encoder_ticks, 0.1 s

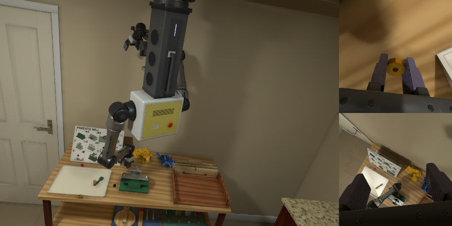R joints 142 14 -85 78 -75 99 58, 450 -10 997, 58 5 -81, 14 -99 4, 94. L joints 4 11 -56 85 9 -79 -21, 269 25 56, 0 0 -100, 97 25 0, 27. Torso joints 774. Base. Camera -1129 753 1315, 72 -55 -42, -54 -82 16
3665,2208,1079,2934,1198,3179,2713,94,2091,2168,1412,3020,2153,1150,1808,27,774,0,0,2048

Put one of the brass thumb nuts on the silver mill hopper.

3665,2208,1079,2934,1198,3179,2713,94,2034,2190,1448,3115,2124,1103,1902,0,774,0,0,2048
